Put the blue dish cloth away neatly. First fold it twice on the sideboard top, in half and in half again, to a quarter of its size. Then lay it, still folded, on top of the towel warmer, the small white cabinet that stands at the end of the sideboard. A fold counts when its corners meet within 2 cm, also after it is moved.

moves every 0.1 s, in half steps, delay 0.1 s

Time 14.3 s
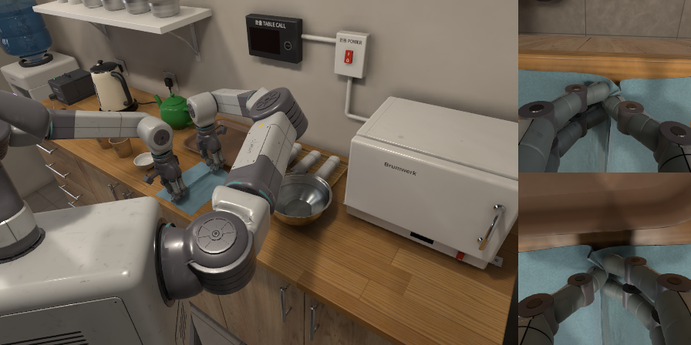C539 R444672481499600500579500439000t500493646i512507647m488505647e502588409 L417671446500600500421499561000t500508645i512496646m488495647e346577392

R471424509507500509500 L471426509507500509500
R464428516509500511500 L463430514507500511500
R460432519509500511500 L460432519510500513500
R460436519509500511500 L460436519510500513500
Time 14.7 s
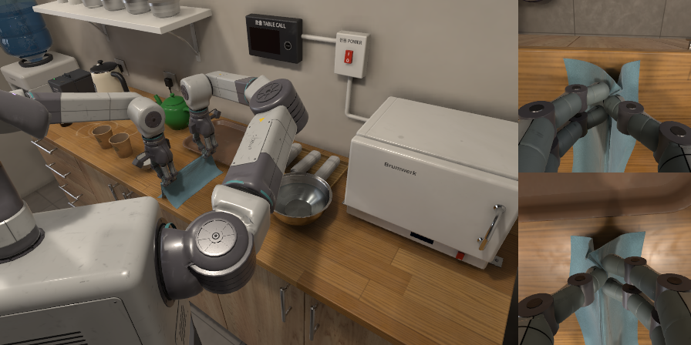C539 R438656484492600506579509439000t500493646i512507647m488505647e501583408 L411656449493600506422491561000t500508645i512496646m488495647e344567389

R475456511 L475458509
hold
R500498498500500502500 L498498498
hold
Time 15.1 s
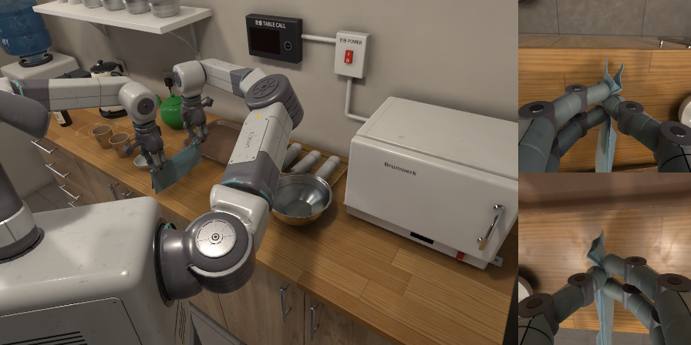C539 R433649486489599509578514439000t500493646i512507647m488505647e500582408 L406649451488599509422485561000t500508645i512496646m488495647e344565387

hold
hold
R498496496 L495496495
R497494494 L495494495
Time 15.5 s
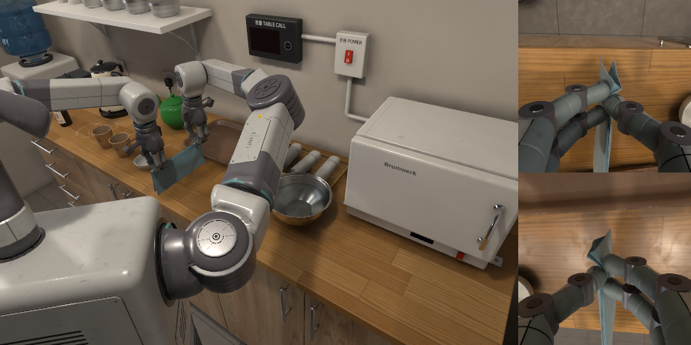C539 R433649486488599509578515439000t500493646i512507647m488505647e501582408 L407649452488599509422485561000t500508645i512496646m488495647e343564387

hold
hold
R500498498 L498498496
hold
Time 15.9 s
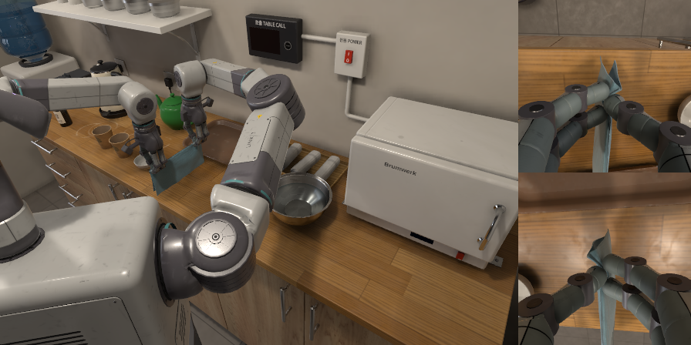C539 R433649486488599509578515439000t500493646i512507647m488505647e501582408 L406649451488599509422485561000t500508645i512496646m488495647e343564387

hold
R514514486 L514514484
R531530472e529504492 L529530472
R540538467 L538540465
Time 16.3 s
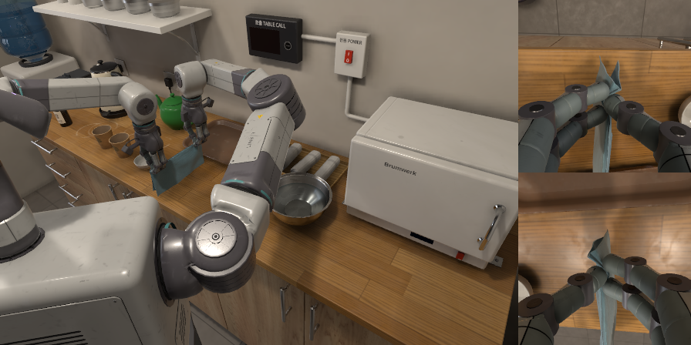C539 R434650485488599509578515440000t500493646i512507647m488505647e502582408 L407650450488599509422485561000t500508645i512496646m488495647e344564387

R539536469 L536538467
R535538470 L534538468
R535540470 L533540470
R533540472 L531540470
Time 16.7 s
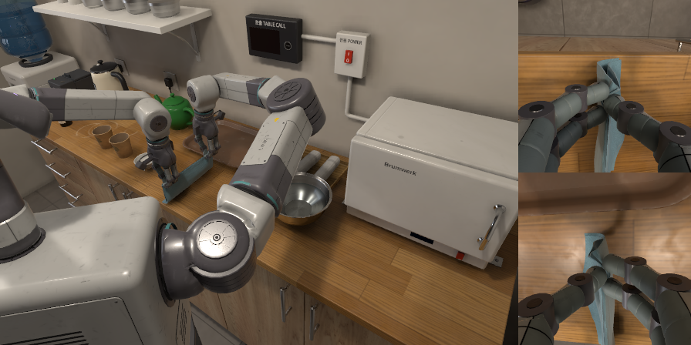C539 R443659479488599509578515439000t500493646i512507647m488505647e512583404 L416659444488599509422485561000t500508645i512496646m488495647e349567389

R533540472 L531540470
R533540470 L531542470e522538514
R531538472 L531540472e522538514
R527534477 L527534475e516540512
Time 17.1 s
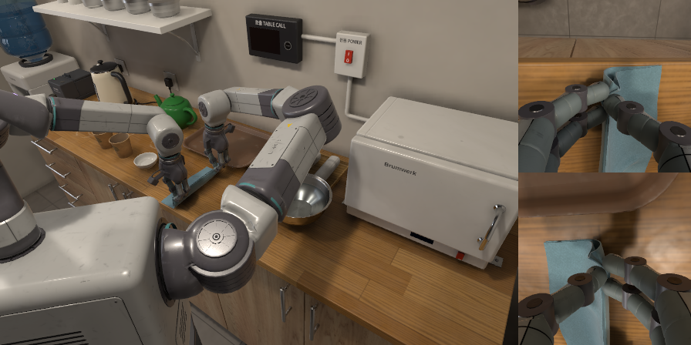C539 R450669473488599509578515440000t500493646i512507647m488505647e520586401 L423668438488599509422485561000t500508645i512496646m488495647e354572390

R522526481 L522526479e509538511
R512514486 L510514487e503528508
L501500494
hold
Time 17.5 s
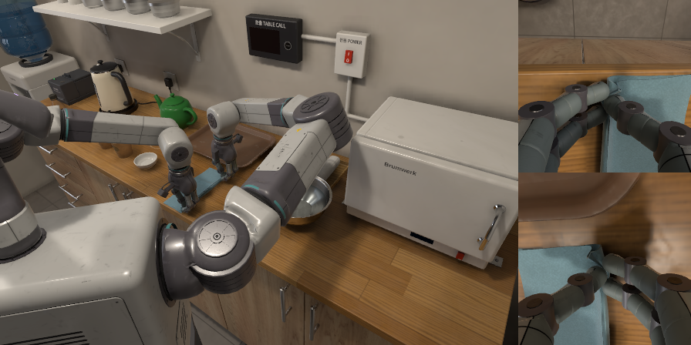C539 R455675469488599509578515439000t500493646i512507647m488505647e524589398 L428675434488599509422485561000t500508645i512496646m488495647e356578392

L498500496
hold
Rt500504497i500498498m500498498 Lt500497498i500501499m500502498
R502496498t500493499i500508500m500509500 L500496496t500507500i500490500m500492500
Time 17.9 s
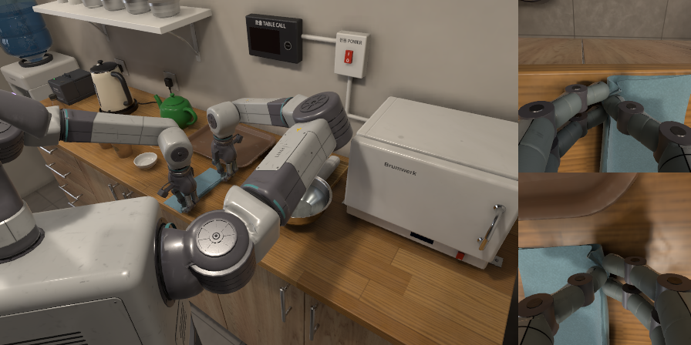C539 R455675469488599509578515439000t500493646i512507647m488505647e524588398 L428675434488599509422485561000t500508645i512496646m488495647e356578392

R502496496t500482500i500517500m500519500 L501496494t500517500i500481500m500481500
R501496494t500479500i500520500m500521500 L501496494t500520500i500479500m500479500
R505494491 L505494491t500514500
R512488486 L512488486t500507500i500492500m500491500
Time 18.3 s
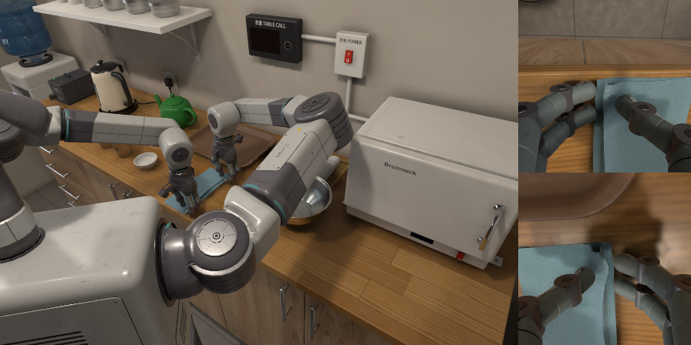C539 R456675469488599509578515439023t500479646i512519647m488519647e524588398 L428675434488599509422485561023t500521645i512481646m488482647e357578392

R518482482i500503500 L518482484
R523474477 L522476481
R518464480496512498500 L509466491500512496500
R508452483489532495500 L491450509495530491500
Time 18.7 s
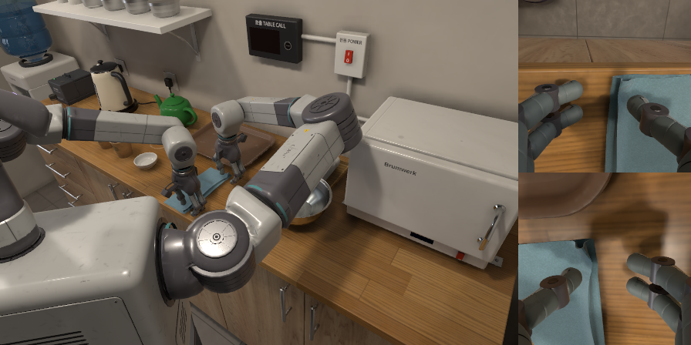C539 R460671465488599509577515439038t500472645i512527646m488527646e530587393 L433671431489599509423485562038t500528645i512474646m488473647e358576391

R495444489485544494500 L473442527492544485500
R487440491483548494500e475470513 L464442536492550483500
R484444488483550496500e477474511 L466444538494552485500
R484454484488550499500e483480506 L474452535497552488500
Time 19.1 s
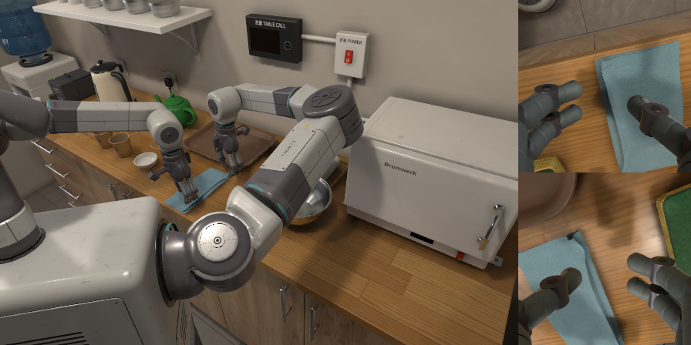C539 R460661463493600502558506419038t500472645i512527646m488527646e527582394 L429661436500600506442495581038t500528645i512473646m488473647e347575392

R484462482492552501500 L480460533503552492500
R480470480496554502500 L483466530507552495500
R475474479500554502500 L483470530510552497500
R473476477500554502500 L481472530510554497500
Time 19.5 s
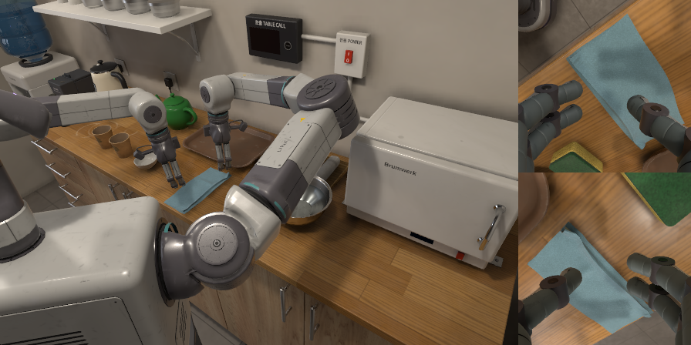C539 R456653459492600499518500402038t500472645i512527646m488527646e526577393 L424651444509599506481496598038t500528645i512473646m488473647e339578392

R471478477500554504500 L482474532511554495500
R471480479500554504500e500500500 L484474532511552495500
R471478477500554504500 L486474532509554495500
R473478477500552502500 L486474532510552497500
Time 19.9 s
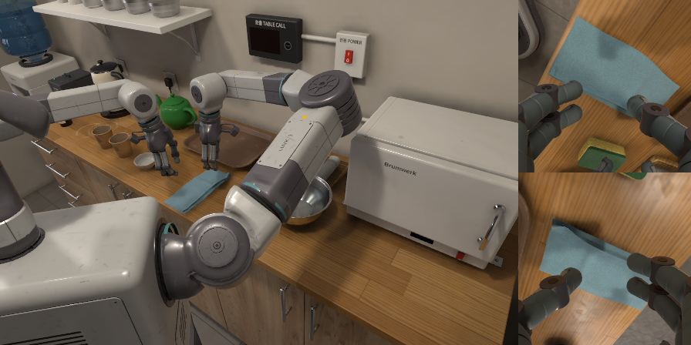C539 R450649456490599503482501402038t500472645i512527646m488527646e527576392 L421647451515599508516489598038t500528645i512473646m488473647e335579392

R473478477500554502500 L486474532512552497500
R471478475500554504500 L484474532509552495500
R478482483500540504500 L486480522507538495500
L493490509504518498500
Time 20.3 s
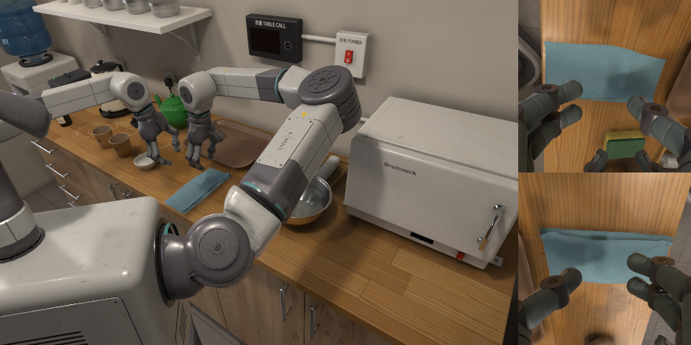C539 R445645451490599507445500417038t500472645i512527646m488527646e526573391 L418642459521597508552482583038t500528645i512473646m488473647e334582393

R498496496500504500500 L498496500
hold
hold
hold
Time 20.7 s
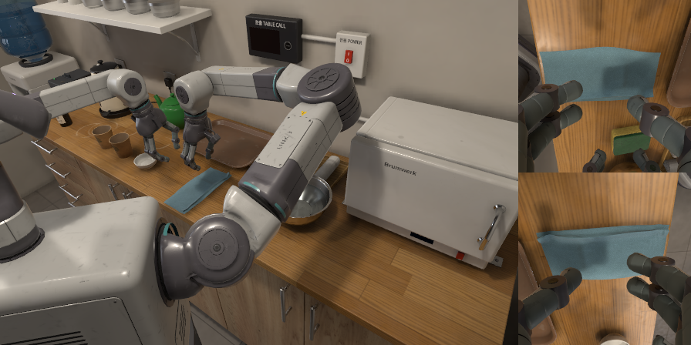C539 R444644450490599508438500421038t500472645i512527646m488527646e526572391 L418641460522597508558480579038t500528645i512473646m488473647e334583393

R490526501498500500500 L510530501495500507500
R485554508498498500500 L525562505487502512500
R487570512498498502500 L535580506482502514500
R487566512498498502500 L533576508483500512500
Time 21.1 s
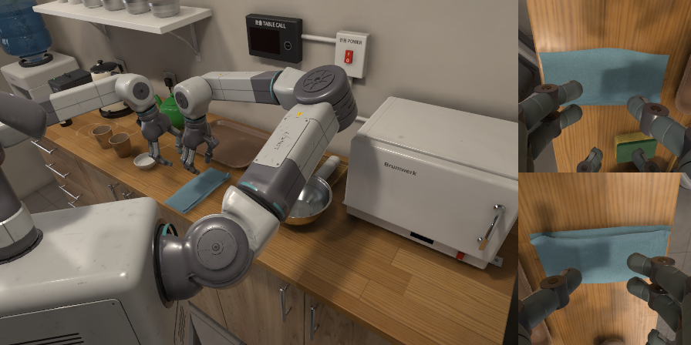C539 R442652452489599507439499421038t500472645i512527646m488527646e523576395 L421650461517599501560489579038t500528645i512473646m488473647e346590395

R487564506 L529574505485502512500
R486560504500500502500e479522523 L520568502489502509500
R490558499500500502500 L512562497493500507500
R494554499 L503556496498500502500
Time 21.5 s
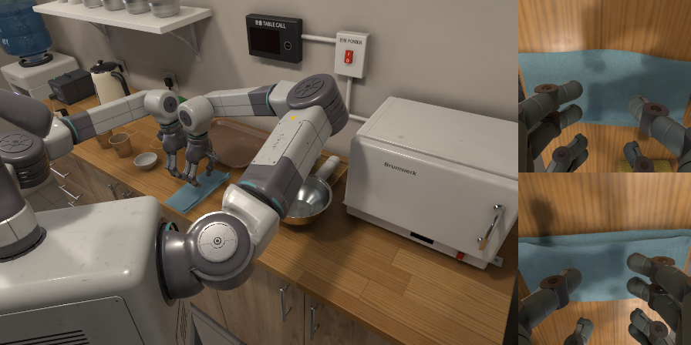C539 R440665454488599506439497420038t500472645i512527646m488527646e520579398 L427664463510599491561501579038t500528645i512473646m488473647e360599395

R498540498 L498540496
R498526498e497526508 L498526496
R500518496e497526508 L498518496
R500514496e499522506 L497514494
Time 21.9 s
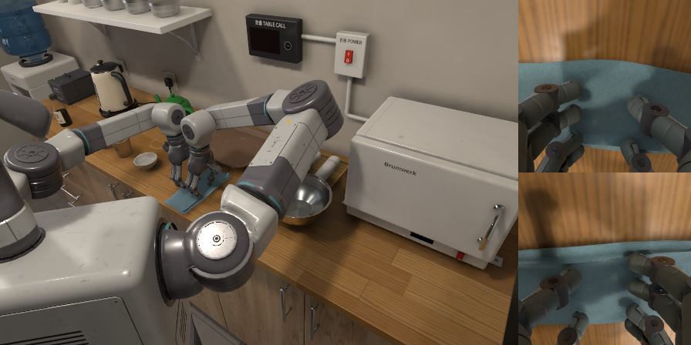C539 R439675454488599505440497420038t500472645i512527646m488527646e519585400 L427675463509599490561503579038t500528645i512473646m488473647e364605394

R500510498e495514507 L497508494
R500504498e497510504 Li500499501
hold
hold
